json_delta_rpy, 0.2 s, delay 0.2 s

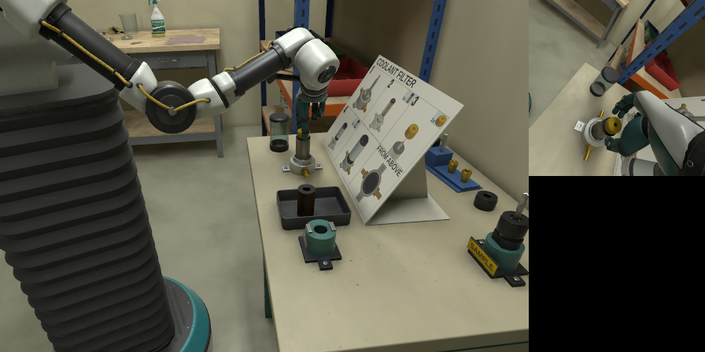R 562 -227 116, 0 -1 -100, 45 89 -1, 44, tips 15 17 124, 24 76 125, 7 76 126, -10 40 66, -21 39 59. Base. Camera 109 -951 491, 36 78 -52, 90 -43 -2

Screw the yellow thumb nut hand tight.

{"arm": {"position": {"x": 0.8, "y": 0.0, "z": 0.5}, "rotation": {"roll": 0.0, "pitch": 0.0, "yaw": 6.5}}}
